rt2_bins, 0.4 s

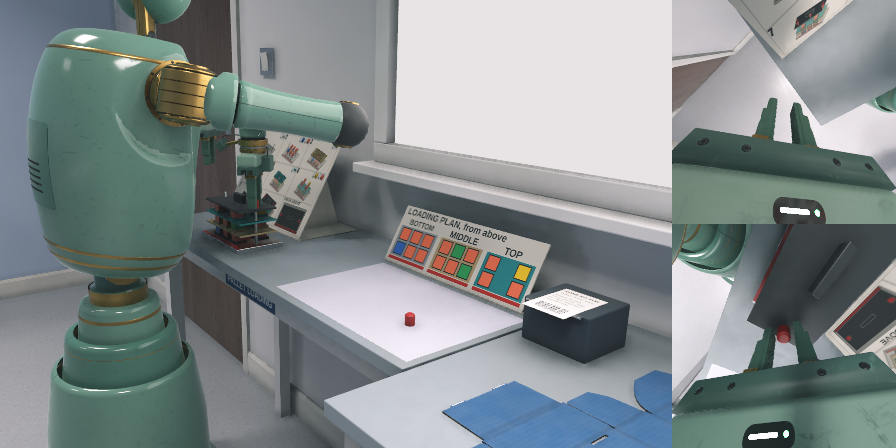R 323 -40 117, 0 0 -100, 70 71 0, 27. L 403 401 156, 1 0 -100, -77 -64 -1, 20. Base. Camera -352 -1349 441, 55 79 -25, 82 -57 0

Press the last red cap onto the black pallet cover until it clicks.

0 130 119 161 128 131 128 184 128 128 128 128 128 128 208 128 128 128
